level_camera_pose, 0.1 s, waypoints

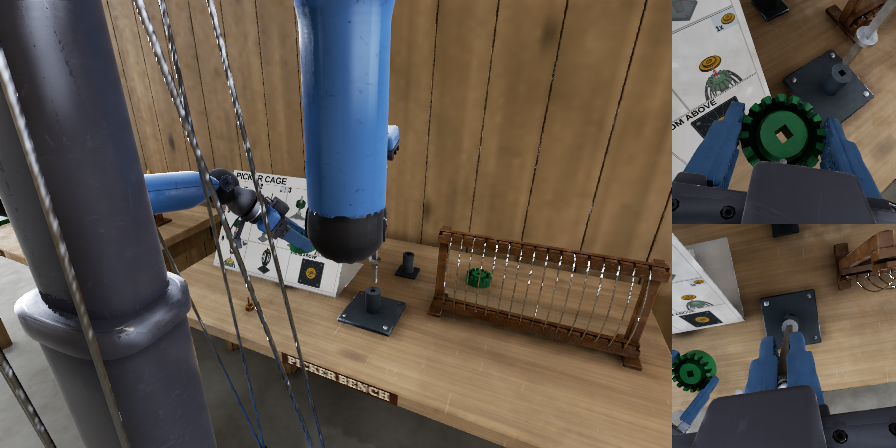R 81 232 747, 14 95 28, 89 0 -45, 11. L -87 374 781, 70 67 23, 32 0 -95, 64. Base. Camera 1309, -1 40 92, 100 3 0
R520558437514595528589500455011 L478594445570567523532500405064 B500500500

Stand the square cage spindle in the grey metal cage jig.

R519559435513595527589500455000 L479594444570567523531500405054
